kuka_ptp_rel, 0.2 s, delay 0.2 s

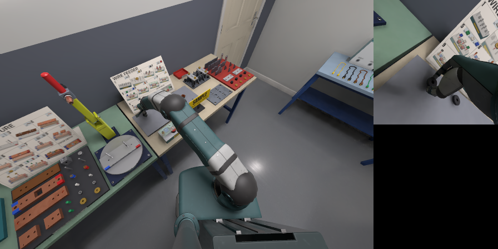R joints -40 65 66 11 0, 605 481 41, 0 -1 -100, 76 65 0, 13, tips 15 27 124, 16 65 125, 6 43 66. Torso joints 716. Base. Head -2 57. Camera 10 172 804, 54 -1 -84, -3 -100 0

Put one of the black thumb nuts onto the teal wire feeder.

PTP_REL {A1 0.03, A2 -5.03, A3 3.26, A4 1.78, A5 -0.02}
GRIP(0.0)
SET_middle({middle_x 0.0, middle_y 1.0, middle_z -0.6})
